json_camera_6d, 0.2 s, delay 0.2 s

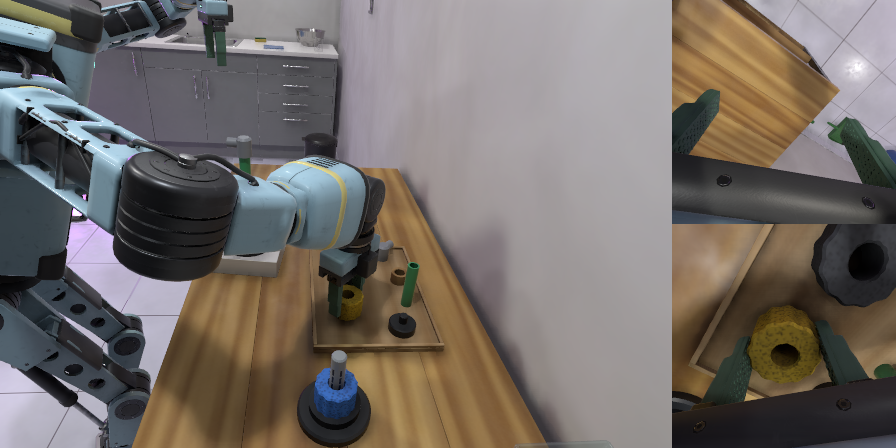R 18 135 725, -6 86 50, 61 -37 71, 56. L -292 -406 980, -6 86 50, -45 -47 76, 110. Base. Camera 518, 7 -86 -50
{"right": {"position": [0.018, 0.135, 0.725], "rotation": [-0.793, -0.350, 0.499, 0.606, -0.367, 0.706], "gripper": 0.056}, "left": {"position": [-0.292, -0.406, 0.980], "rotation": [-0.891, 0.177, -0.419, -0.450, -0.474, 0.757], "gripper": 0.110}, "base": [0.000, 0.000, 0.000]}

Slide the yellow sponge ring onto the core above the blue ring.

{"right": {"position": [0.020, 0.109, 0.667], "rotation": [-0.774, -0.366, 0.517, 0.630, -0.359, 0.688], "gripper": 0.046}, "left": {"position": [-0.292, -0.406, 0.980], "rotation": [-0.891, 0.177, -0.419, -0.450, -0.474, 0.757], "gripper": 0.110}, "base": [0.000, 0.000, 0.000]}
